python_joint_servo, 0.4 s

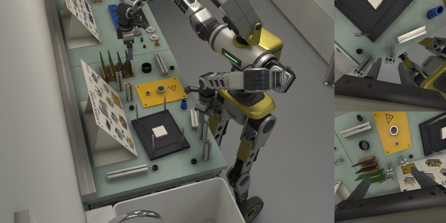R joints -4 118 6 106 -63 83 -140, 360 -420 257, 0 0 -100, 40 92 0, 110. L joints 127 15 -124 128 -71 53 25, 286 49 142, 0 0 -100, -94 -33 0, 46. Torso joints 479. Base. Camera 1186 955 1475, -42 -55 -72, -79 61 0
right.servo_j([-0.077, 2.051, 0.098, 1.847, -1.104, 1.457, -2.437])
right.gripper.move(0.110)
left.servo_j([2.217, 0.262, -2.160, 2.239, -1.240, 0.918, 0.438])
left.gripper.move(0.046)
torso.move(0.479)
base.move(0.000, 0.000, 0.000)

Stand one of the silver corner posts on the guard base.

left.servo_j([2.149, 0.217, -2.219, 2.220, -1.326, 0.862, 0.490])
